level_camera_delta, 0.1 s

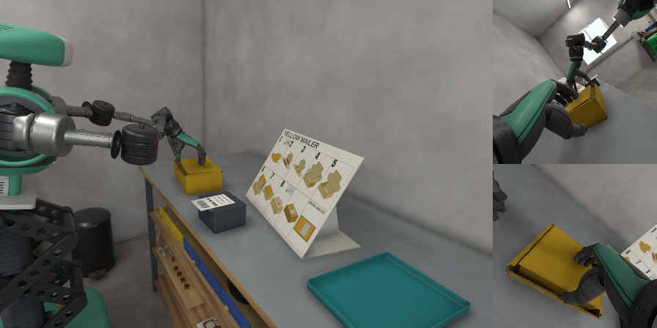R -224 346 1127, 0 100 0, 91 0 41, 72, tips 15 3 124, 21 91 125, 4 90 125, -13 91 122, -28 93 108. L -321 337 1300, 33 71 -62, -33 70 63, 57, tips 15 -11 125, 21 -82 125, 4 -83 126, -13 -83 122, -27 -83 111. Base. Camera 1224, 1 29 96, 100 -4 0

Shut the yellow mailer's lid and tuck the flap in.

R500502500499500503501t500500500i500500500m500501500r500500500l500500500 L500500500t500500500i500500500m500500500r500500500l499497499 B500500500
